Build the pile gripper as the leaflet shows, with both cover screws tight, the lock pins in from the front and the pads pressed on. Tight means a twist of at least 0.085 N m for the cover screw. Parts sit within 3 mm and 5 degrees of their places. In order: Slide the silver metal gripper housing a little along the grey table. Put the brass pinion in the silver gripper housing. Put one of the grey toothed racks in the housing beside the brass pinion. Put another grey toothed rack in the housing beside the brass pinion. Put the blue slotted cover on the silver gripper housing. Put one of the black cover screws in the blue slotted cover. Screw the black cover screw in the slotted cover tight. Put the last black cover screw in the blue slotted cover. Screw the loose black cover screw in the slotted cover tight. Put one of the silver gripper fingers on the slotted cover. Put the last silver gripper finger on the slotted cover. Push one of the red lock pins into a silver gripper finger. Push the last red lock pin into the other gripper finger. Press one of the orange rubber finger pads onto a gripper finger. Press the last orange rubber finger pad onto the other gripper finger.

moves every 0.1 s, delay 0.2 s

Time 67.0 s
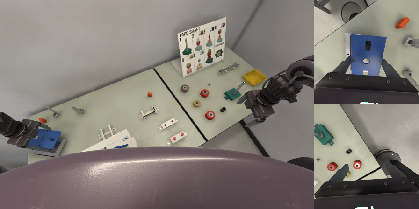C562 R606638311500600500501500400110e633550245 L351665286500600500512500599092e371550231

L498500486
L498500485
L498500488
L499499489
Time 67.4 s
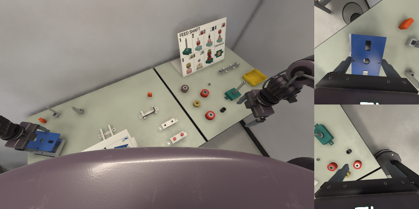C562 R606638311500600500501500400110e633550245 L351666282500600500512500599092e371549228

L500499492
L500500496
L501502498
L501502499
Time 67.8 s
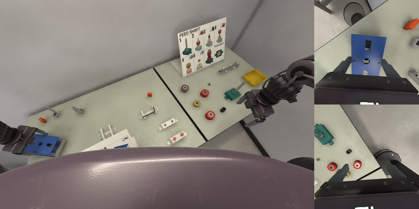C562 R606638311500600500501500400110e633550245 L350666279500600500512500599092e371548226

L501502499
L501502499
L502502499
L501502499
